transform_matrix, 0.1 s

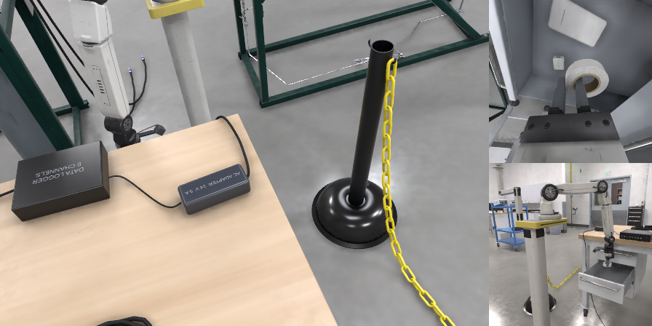R 424 -241 177, -2 2 -100, 91 41 -1, 14. Camera 1305 -96 1084, -64 13 -75, 30 95 -10
matrix: -0.414 0.910 -0.024 0.424 0.910 0.414 0.018 -0.241 0.026 -0.014 -1.000 0.177; gripper: 0.014

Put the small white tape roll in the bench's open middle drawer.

matrix: -0.317 0.949 -0.001 0.419 0.949 0.317 0.002 -0.262 0.002 0.000 -1.000 0.132; gripper: 0.000
